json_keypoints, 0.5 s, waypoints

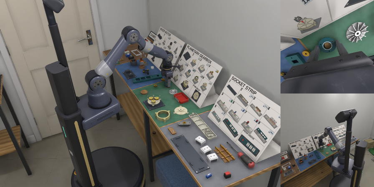R 576 -129 23, 0 1 -100, -45 -89 -1, 56. Base. Camera -615 -1371 1088, 50 67 -55, 76 -64 -8
{"arm": {"points": [576.2, -130.4, 142.8, 592.8, -95.7, 23.1, 558.8, -163.2, 22.6]}, "base": [0.0, 0.0, 0.000]}

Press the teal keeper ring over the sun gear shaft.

{"arm": {"points": [556.9, -138.4, 172.1, 573.7, -109.2, 52.4, 539.7, -165.6, 51.9]}, "base": [0.1, 0.1, 0.000]}
